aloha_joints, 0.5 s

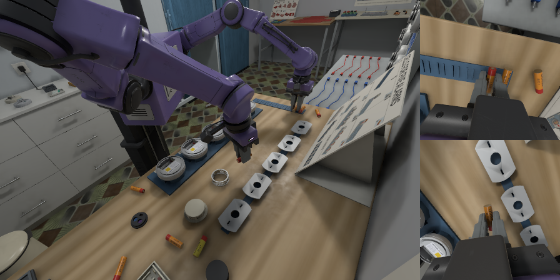R joints 161 43 8 130 -45 -50 12, 405 -255 86, 8 12 -99, 66 -75 -3, 13. L joints 115 2 21 64 -7 -66 100, 619 148 19, 0 0 -100, 87 -49 0, 16. Torso joints 730. Base. Camera 435 -666 485, -23 75 -62, 97 19 -13
[2.010, 0.032, 0.368, 1.110, -0.114, -1.143, 1.752, 0.17, 2.810, 0.743, 0.144, 2.272, -0.778, -0.881, 0.201, 0.14, 0.730, 0.000, 0.000, 0.000]

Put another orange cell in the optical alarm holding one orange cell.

[2.026, 0.035, 0.371, 1.121, -0.112, -1.150, 1.756, 0.07, 2.810, 0.743, 0.144, 2.272, -0.779, -0.879, 0.202, 0.08, 0.730, 0.000, 0.000, 0.000]
